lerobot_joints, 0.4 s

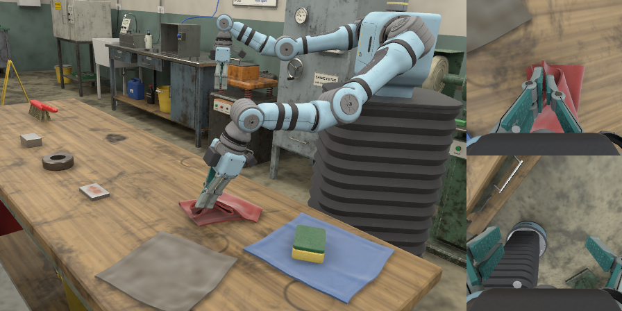R joints 70 0 45 0 -115 0, 553 -212 208, 0 0 -100, 0 -100 0, 120. L joints 45 31 45 31 -74 11, 542 458 55, 37 -2 -93, 52 -83 22, 3. Torso joints 420. Camera 462 1321 484, 2 -94 -34, -100 -4 5
{"right_j1.pos": 69.7, "right_j2.pos": 0.0, "right_j3.pos": 45.4, "right_j4.pos": 0.0, "right_j5.pos": -115.1, "right_j6.pos": 0.0, "right_grip.pos": 100, "left_j1.pos": 44.8, "left_j2.pos": 31.2, "left_j3.pos": 44.6, "left_j4.pos": 30.8, "left_j5.pos": -73.7, "left_j6.pos": 11.3, "left_grip.pos": 3, "t1.pos": 419.9}

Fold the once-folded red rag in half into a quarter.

{"right_j1.pos": 69.7, "right_j2.pos": 0.0, "right_j3.pos": 45.4, "right_j4.pos": 0.0, "right_j5.pos": -115.1, "right_j6.pos": 0.0, "right_grip.pos": 100, "left_j1.pos": 44.5, "left_j2.pos": 31.9, "left_j3.pos": 44.8, "left_j4.pos": 33.0, "left_j5.pos": -73.5, "left_j6.pos": 10.4, "left_grip.pos": 4, "t1.pos": 419.9}
